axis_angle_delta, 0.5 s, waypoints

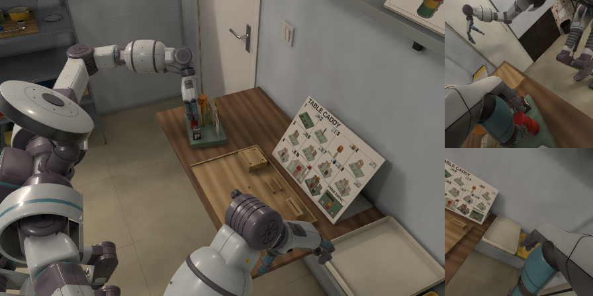R 676 -496 336, 0 0 -100, 100 0 0, 119, tips 21 -14 152, 30 130 154, 6 130 155. L 638 432 105, 12 -5 -99, 8 100 -4, 26, tips 21 -34 153, 35 -79 155, 8 -81 154. Camera 386 -908 1122, 21 71 -67, 96 -28 0

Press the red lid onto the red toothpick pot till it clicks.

right position: -0.1 0.0 0.0; rotation: 0.77 0.58 0.25 0.1; thumb: 0.0 0.0 0.0; index: 0.0 0.0 0.0; middle: 0.0 0.0 0.0
left position: 0.0 0.0 -0.4; rotation: 0.97 -0.15 0.19 0.4; gripper: 1.1; thumb: 0.3 -2.8 -1.0; index: -0.3 1.4 -0.4; middle: 0.0 1.2 -0.5
